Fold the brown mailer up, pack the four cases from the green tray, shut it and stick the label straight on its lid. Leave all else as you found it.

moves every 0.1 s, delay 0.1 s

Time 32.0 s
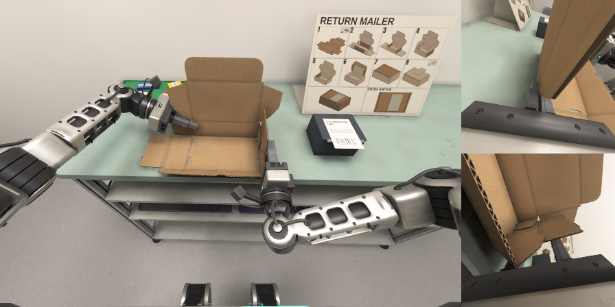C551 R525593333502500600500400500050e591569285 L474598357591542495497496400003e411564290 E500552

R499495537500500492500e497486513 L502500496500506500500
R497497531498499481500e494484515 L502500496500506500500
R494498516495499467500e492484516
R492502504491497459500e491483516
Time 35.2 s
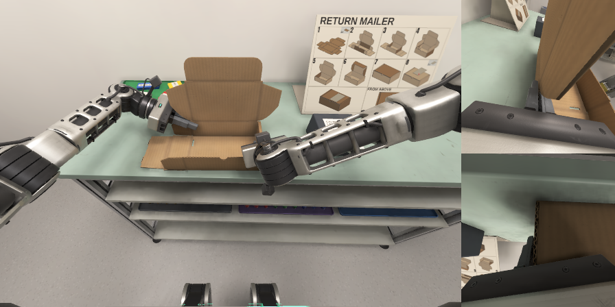C551 R521601343502561580404523484015e584534304 L474598357591542493494497400003e412564291 E500552

hold
hold
hold
R502502500501501500500
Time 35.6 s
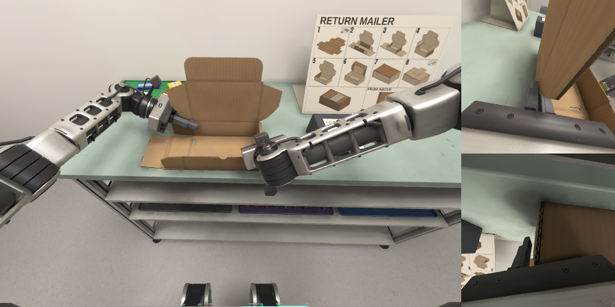C551 R521602343501561579406527480028e583533304 L474598357591542493494497400003e412563291 E500552

R502501497501512514500
R502501495501522527500
R502500497501517522500
R501500499501507509472
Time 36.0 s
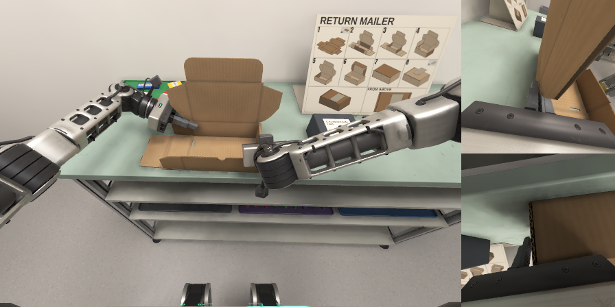C551 R521602342502561579400504499028e586537303 L474598357590542492493497400003e412563291 E500552

hold
hold
hold
hold
